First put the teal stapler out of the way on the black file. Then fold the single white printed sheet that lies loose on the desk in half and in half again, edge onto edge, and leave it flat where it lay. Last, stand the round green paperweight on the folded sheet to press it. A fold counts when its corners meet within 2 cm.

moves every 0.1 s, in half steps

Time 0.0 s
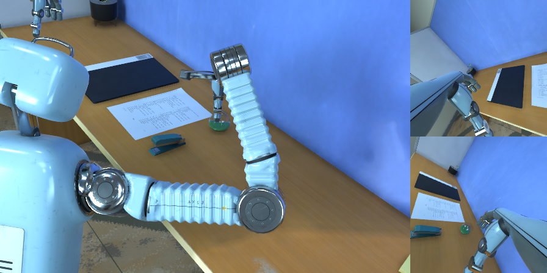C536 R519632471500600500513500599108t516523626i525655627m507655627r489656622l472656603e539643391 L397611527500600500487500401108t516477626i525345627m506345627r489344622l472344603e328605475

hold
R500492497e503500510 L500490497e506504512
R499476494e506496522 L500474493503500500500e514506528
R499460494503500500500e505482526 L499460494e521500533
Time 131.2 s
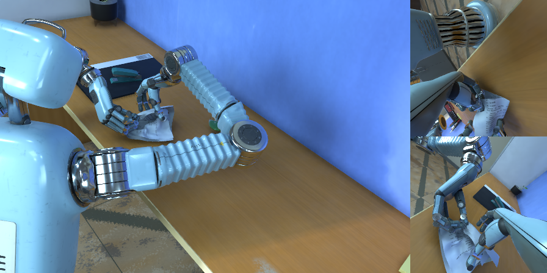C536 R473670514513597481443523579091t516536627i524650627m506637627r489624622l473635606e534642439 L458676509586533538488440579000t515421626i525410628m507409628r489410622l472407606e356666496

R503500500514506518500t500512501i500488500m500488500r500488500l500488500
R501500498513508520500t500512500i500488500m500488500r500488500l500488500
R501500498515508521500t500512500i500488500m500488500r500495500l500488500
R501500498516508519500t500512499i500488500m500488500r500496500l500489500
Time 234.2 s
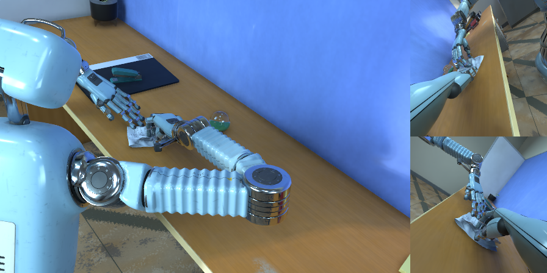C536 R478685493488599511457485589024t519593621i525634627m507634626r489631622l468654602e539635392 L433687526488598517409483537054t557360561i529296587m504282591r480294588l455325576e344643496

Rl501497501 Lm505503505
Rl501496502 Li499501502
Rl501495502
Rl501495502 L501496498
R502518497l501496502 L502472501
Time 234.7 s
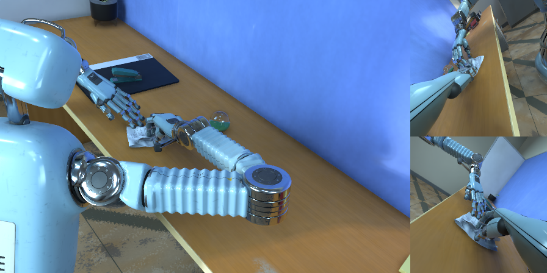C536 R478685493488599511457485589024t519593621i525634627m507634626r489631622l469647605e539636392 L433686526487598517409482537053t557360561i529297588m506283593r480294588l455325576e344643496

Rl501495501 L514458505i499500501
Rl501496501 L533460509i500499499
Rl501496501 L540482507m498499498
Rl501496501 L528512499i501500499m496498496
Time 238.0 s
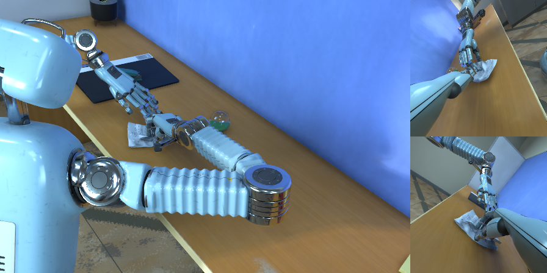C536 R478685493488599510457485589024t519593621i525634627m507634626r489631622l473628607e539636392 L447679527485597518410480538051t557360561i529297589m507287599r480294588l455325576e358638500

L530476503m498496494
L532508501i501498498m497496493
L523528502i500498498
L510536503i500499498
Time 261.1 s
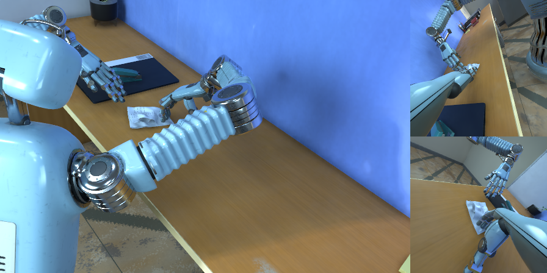C536 R495680519516598492413518547108t516522626i525655628m507655627r489656622l472656603e526615436 L416674545480597516411476538053t557360561i529296586m505284596r480294588l455325576e351634498

R503512500 L500500500
hold
hold
Ri499501499m499500501
L502502501
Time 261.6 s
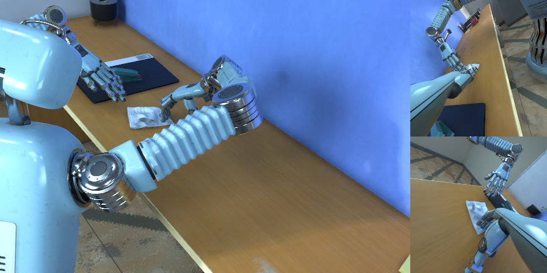C536 R495680519516598492413518547108t516522626i525655628m507655627r489656622l472656603e526615436 L416674545480597516411475538054t557360561i529296586m504282592r480294588l455325576e351634498

Ri499502499 L503502502
hold
Ri500501500m500501502
hold
hold
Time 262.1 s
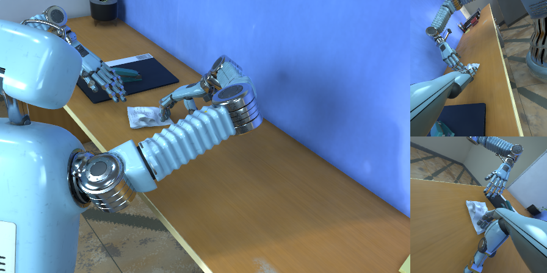C536 R496680519516598492413518547108t516522626i524656627m507655627r489656622l472656603e526615436 L416674546480597516411475538054t557360561i529296586m504282592r480294588l455325576e351634499

Rm499501501 L524500488499500502500
Ri501499501 L549498474496498502500
L565496466496498502500
L567498463494500501500
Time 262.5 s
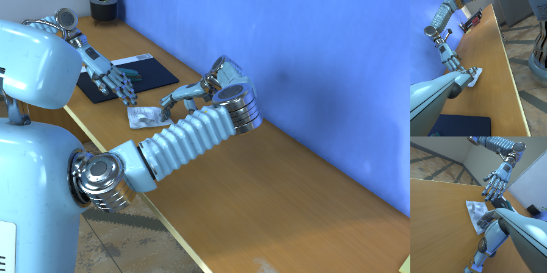C536 R495680519516598492413518547108t516522626i525656627m507655627r489656622l472656603e526615436 L427673539478597513411475537054t557360561i529296586m504282592r480294588l455325576e355634499

Ri500499500 L565504466494500501500e531496505
L559510474e529496504
L548518483
Ri500499500 L537528487
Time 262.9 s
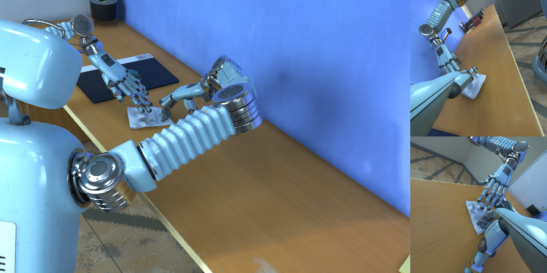C536 R495680519516598492413518547108t516522626i525655627m507655627r489656622l472656603e526615436 L439676534478597511411475538054t557360561i529296586m504282592r480294588l455325576e361634500

L519534494
Rm499502501 L506536499
L500536500
L500534500
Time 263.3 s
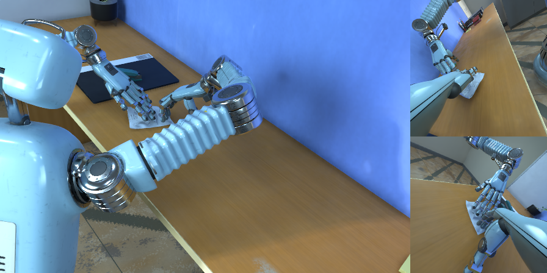C536 R495680519516598492413518547108t516522626i525655627m506655627r489656622l472656603e526615436 L440683533479597511410476538055t557360561i529296586m504281589r480294588l455325576e362638501

L499534502
R503512500 L494534501r500500499
Ri500501500 L488526496m501503506
L479518492m502505509r500500501
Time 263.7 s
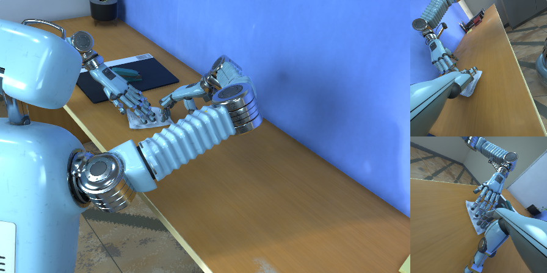C536 R495680519516598492413518547108t516522626i525655627m506655627r489656622l472656603e526615436 L439687533482598510409479537056t557360561i528295586m502278584r480293585l455325576e359642500

Rm499502500 L471512489i501500501m503506510r501501503
L468510489500502510500i501501502m505507513
L468508489m506507513r501502503
R504510501i500499500m499499502 L467508491m506508514e479488495
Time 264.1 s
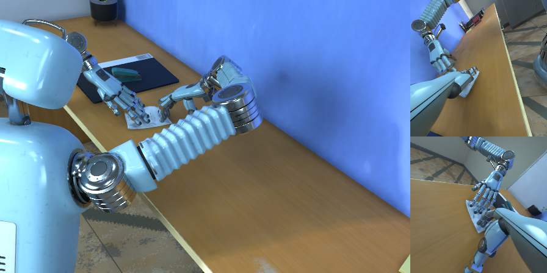C536 R495680519516598491413518546108t516522626i525657627m508660625r489656622l472656603e526615436 L435687531481598510409479536056t557360561i528295586m500279586r480294588l455325576e353642499

R506510502m498497503 L466508489m508508514
R506510502i500498501m497494503 L464508488i502501502m509509515
Rm497492503 L467510488m508509515
R507510500i500500501m497491503 L473510490m507510515
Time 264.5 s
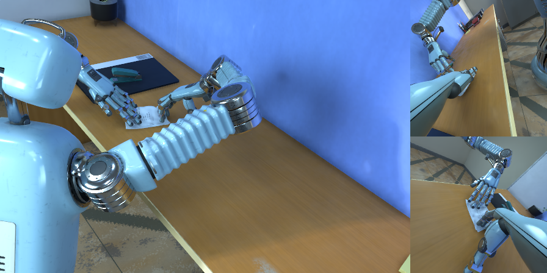C536 R495680519516598491413518546108t516522626i525654628m508660626r489656622l472656603e526615437 L429686529481598510409479536055t557360561i530296588m503280588r481295588l455325576e347641497

Ri500501500m497491504 L480510493m507510516r500499499
Rm496490504 Li500500499
Rm496489504 L491512498m508510515
R507512500i500501499m497488503 Li499499499
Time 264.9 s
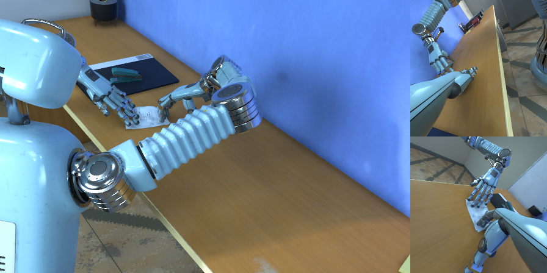C536 R495680519516598491413518546108t516522626i525655628m506659627r489656622l472656603e526615437 L428686528482598510409479536054t557360561i530296587m503281590r481293587l455325576e345641497

L491510498m508511516
Rm498489503 L494498501
Rm498490503 L498484503m509511516
Rm498490504 L499474504
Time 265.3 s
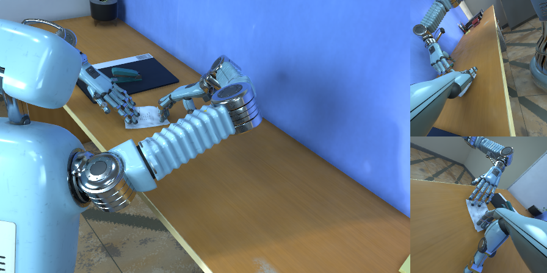C536 R495680519516598492413518546108t516522626i525655627m505656627r489656622l472656603e526615437 L428683529480598510410478536052t557360561i529295587m508286598r481293587l455325576e346640497

Rm499490504 L495470506502504507500
R507510500 L486462515506504502500m501502503
L477456525507504500500m496495493
Rm500495502 L467458538506502499500m494492488
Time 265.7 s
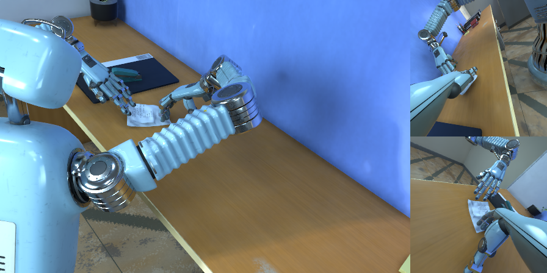C536 R495680519516598492413518546108t516522626i525655627m505651628r489656622l472656603e526615437 L424675533480597514411476538051t557360561i529295587m509288601r481293587l455325576e347636497

Ri500501500m500497502 L464468548506502499500m494492489
Rm501498502 L468478546m497495493
Ri500501500m501499501 L477486538
Rm501499501 L488494523
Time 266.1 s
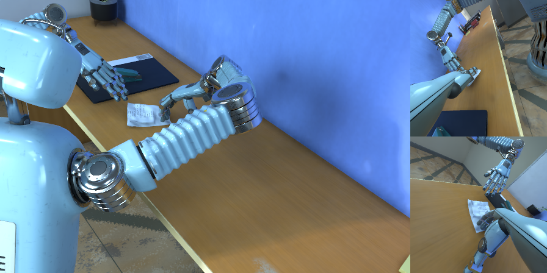C536 R495680519516598492414518547108t516522626i525656627m506651628r489656622l472656603e526615437 L418670542481597516411476538054t557360561i529295587m505282592r481293587l455325576e350633498

Rm501500501
Rm501501501
hold
Rm501501501
R502512497m500502501
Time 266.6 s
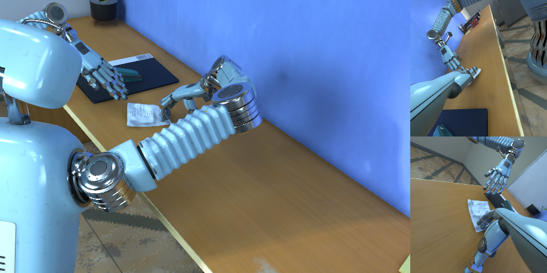C536 R496680519516598492414518547108t516522626i525656627m506653628r489656622l472656603e526615436 L418670543480597516411475538054t557360561i529295587m505282592r481293587l455325576e350633498

hold
Ri500499501m500503501 L497500500
hold
Ri500498500m501503500
R502512497m501504500
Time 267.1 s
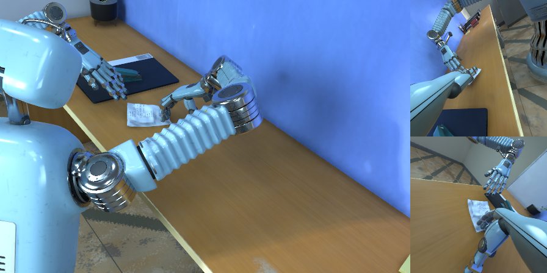C536 R496680519516598492414518547108t516522626i525656627m506653628r489656622l472656603e526615436 L417670543480597516411475538054t557360561i529295587m505282592r481293587l455325576e350633498

hold
Ri500498501
R501500498m501504500 L506502502
R500478500492500497500 L517502508e518492503
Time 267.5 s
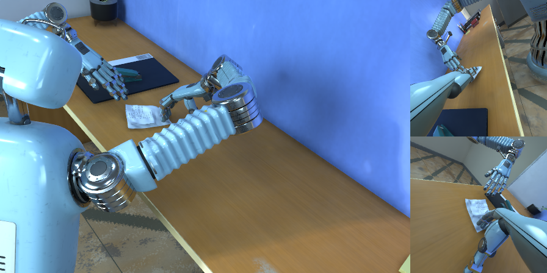C536 R496680519517598490414519547108t516522626i525655627m507656628r489656622l472656603e526615436 L418671543480597516411475538054t557360561i529295587m505282592r481293587l455325576e350633498

R496462509490500500500m500503500 L526500515
R487456520488502503500m499500500 L534498518500500500500
R483472530485504506500i500501500m499498500 L537502520
R483494532485504506500 L539504519
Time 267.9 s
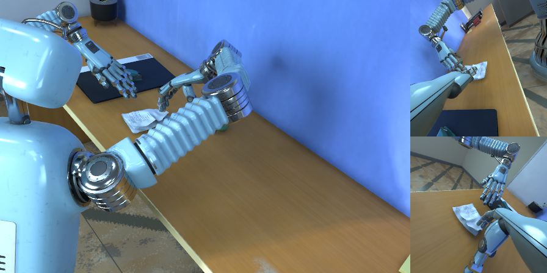C536 R493672524513597481414520547108t516522626i525655628m506657627r489656622l472656603e521613443 L425671547480597515411476538054t557360561i529295587m505282592r481293587l455325576e360632500

R487516525489502504500 L537504517
R493528512493502502500 L534506515
R498530503 L530510510
R500526500500500500500 L528512506
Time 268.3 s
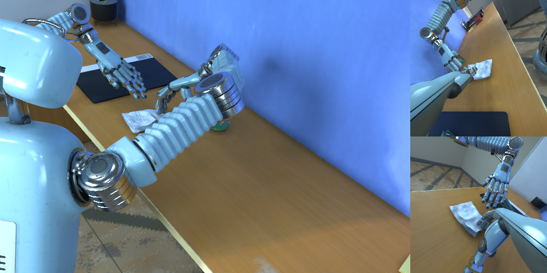C536 R492678526511597476414521547108t516522626i525655628m506656627r489656622l472656603e517616450 L433673550480597515411475538054t557360561i529295587m505282592r481293587l455325576e371632500

R500522500 L524512505
R500522500 L519510504
R501520498 L513516502
L506526502
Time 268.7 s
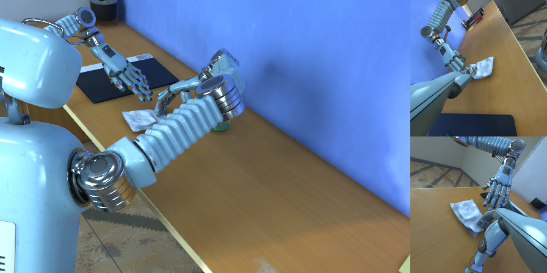C536 R492680526509597478414518547108t516522626i525655628m507655626r489656622l472656603e517618450 L437676551480597516411475538054t557360561i529295587m505282592r481293587l455325576e376633500

L503534502
L502534501
L502534501
Rm499502502 L502530501
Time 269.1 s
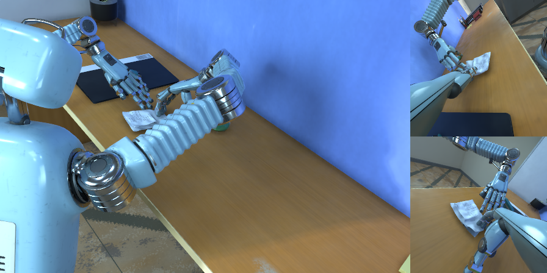C536 R491680526508597479413518547108t516522626i525655628m507654626r489656622l472656603e517618450 L437683551480597516411475537054t557360561i529295587m505282592r481293587l455325576e376637501

Ri500501499 L502528501
L500524500
L493520500m500500499
Rm498503501 L481516499i500502502
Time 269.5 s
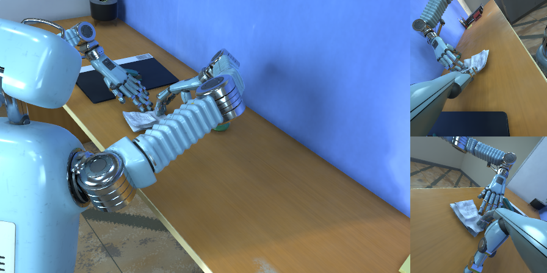C536 R491680526508597479413518547108t516522626i525655627m507654627r489656622l472656603e517618450 L436686550482597515410477537056t557360561i528294584m503280588r481293587l455325576e374640501

L472510497i500503504m501502502e466498502
Rm498504502 L466506495i501503505m502503505
L466504495m502503505
L465504497i501502503m502502504
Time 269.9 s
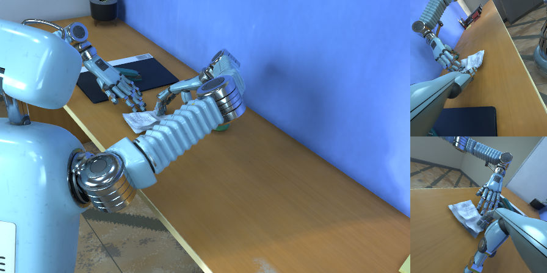C536 R492680526508597479413517547108t516522626i525656627m507654628r489656622l472656603e518618449 L431687549482597516410477537055t557360561i529296587m504280586r481293587l455325576e366640501

Rm498504501 L465504497i501501502m502502505
L468504496
L468504496m502504507
Rm498505500 L468504496i501500500m501505509
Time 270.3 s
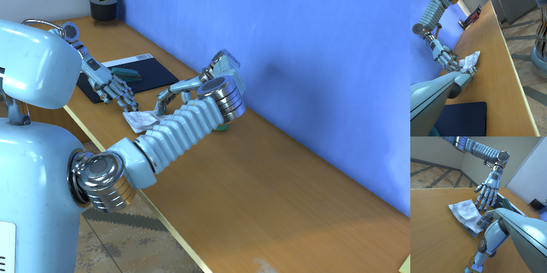C536 R491680526508597479413517547108t516522626i525656627m507654628r489656622l472656603e518618449 L424686548482597516410477537054t557360561i529297589m505280588r481293587l455325576e359641500

L475504497m501505509
L486506499i500499499m501505509
Li499499499m501505509
Lm502506509
hold
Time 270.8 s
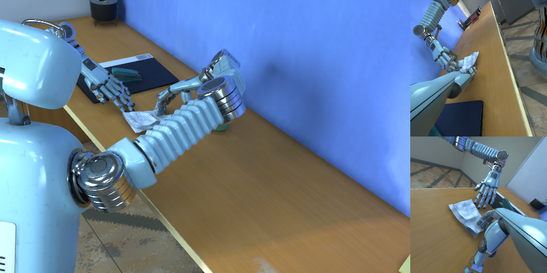C536 R492680526508597479413517547108t516522626i525656627m506655627r489656622l472656603e518618450 L422686548482597516410477537055t557360561i529296587m504281590r481293587l455325576e356641500

R500502500t500505500i500494500m500497500r500495500l500493503 L495492504m502506509
R500476500m500496500 L492468504
R506450499t500505500i500494501m500495500r500495500 L489446504m501504507
R512432497500502497500t500504501i500495500m500495500r500495500e498488496 L485430504m499499499e512454501
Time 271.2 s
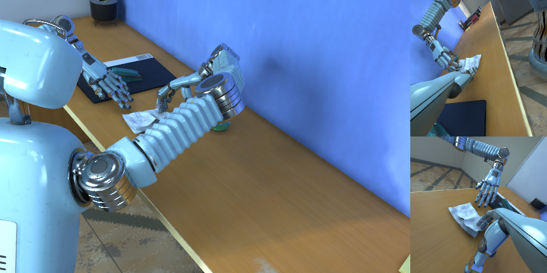C536 R492675526510597477414520546107t516527626i525650627m506651627r489651622l472649606e517616450 L420680549481597515410476537052t557360561i529296587m506287599r481294587l455325576e356637500

R529442494503508500500t500504502m500495500 L481430506m499496494
R554464488510520503500t500504501m500495500r500497500 L480438507m499496494
R570476482516528505500m501500500r500498500l500499500 L485458504m499497496
R580484482518528503500t499503501i500498501m501500500r500499500l501500500 L494480501
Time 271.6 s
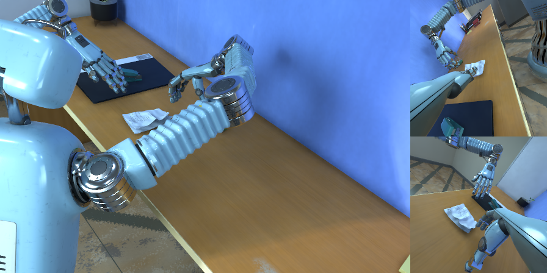C536 R502665524506598483420515559097t517532628i525645627m506646627r489646622l472648606e523614440 L416667550480597516411476538054t557360561i529296587m505282592r481294587l455325576e358630499

R581490485518528503500t500500499i500500501m500499500
R580492487519528504500t500501499l500501500
R572490486516526505500 Lm500500499
R560492487512522504500t500501499i500500499
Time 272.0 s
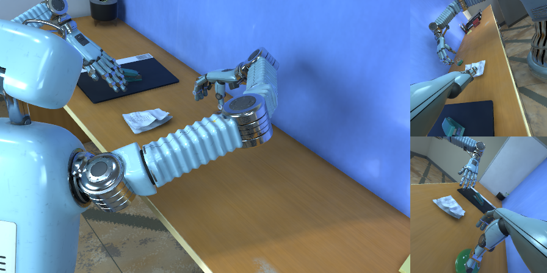C536 R520663521501600496434504575097t516532627i525645628m506646627r489646622l472649606e531616425 L416666550480597516411475538054t557360561i529296587m504282592r481294587l455325576e358629499

R540496493509514502500 Lm500500499
R518498496
L500500500
hold
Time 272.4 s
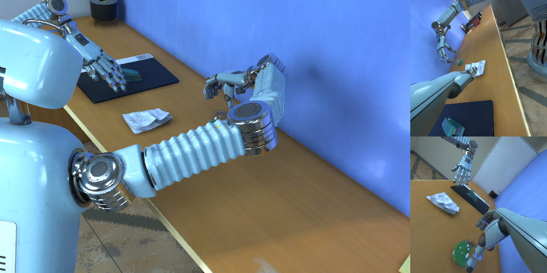C536 R525662521500600500439500580097t516532627i525645627m506645627r489646622l472649606e533617421 L416666550480597516411475538054t557360561i529296587m504282591r481294587l455325576e358629499

hold
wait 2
L501500498
hold
L501500498
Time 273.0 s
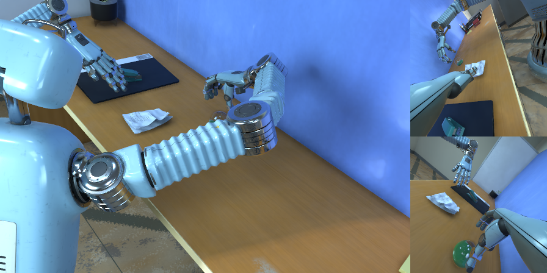C536 R525662521500600500439500579097t516532627i525645627m506645627r489646622l472649606e533617422 L416667550480597516411475538054t557360561i529296587m504282591r481294587l455325576e358629499

R498500499
hold
R498502499
R501520498
R504538498
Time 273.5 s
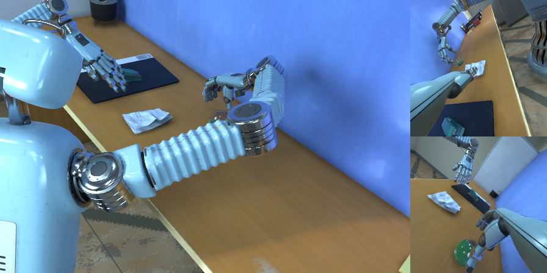C536 R525666520500600500439500579097t516532627i525645627m506645627r489646622l472649606e533617421 L416667550480597516411475538054t557360561i529296587m504282591r481294587l455325576e358629499

R504544498
R501542498
R500542497
R500542497
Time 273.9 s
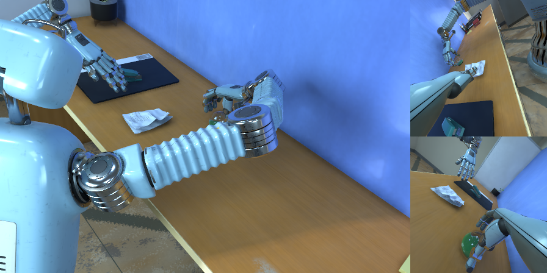C536 R525675520500600500439500579097t516532627i525645627m506645627r489646622l472649606e533619422 L416667550480597516411475538054t557360561i529296587m504282591r481294587l455325576e358630499

R500536500
R500530500
R498518499
hold
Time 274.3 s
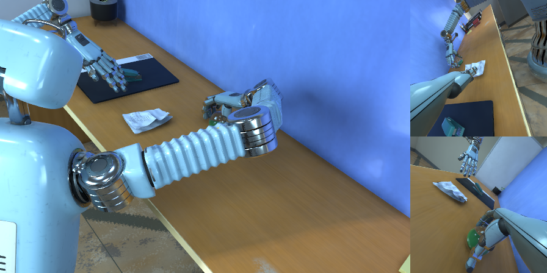C536 R525681520500600500439500579097t516532627i525645627m506645627r489646622l472649606e533620423 L416667550480597516411475538054t557360561i529296587m504282591r481294587l455325576e358630499

hold
hold
Rt500512501i500487500m500488500r500488500l500488500
Rr500487500
Ri500487500m500488500r500488500l500489499
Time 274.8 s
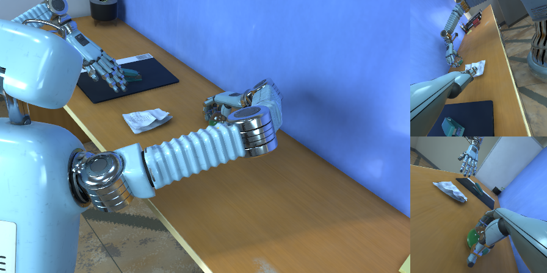C536 R525681520500600500439500579078t516541628i525635627m506636627r489636622l473638607e533620423 L416667550480597516411475538054t557360561i529296587m504282591r481294587l455325576e358630499

Ri500487500m500488500r500488500l500489499
Rt500501500i500499500m501500500r500495500l500494500
R500500500t500505501i500499501m501500500
Rt500512501i499497501m500499500r499500500
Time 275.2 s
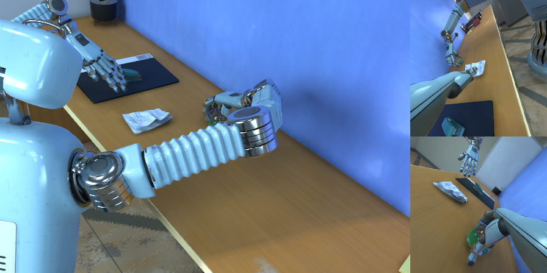C536 R525681520500600500439500579071t516544628i525630628m507633627r489628622l472630606e533620423 L416667550480597516411475538054t557360561i529296587m504282591r481294587l455325576e358630499

Rt500515501i499492501m499496500r500498500
Ri499492500m499495500r500497500
Rt500512500i499490500m500492500l500498500
hold
hold
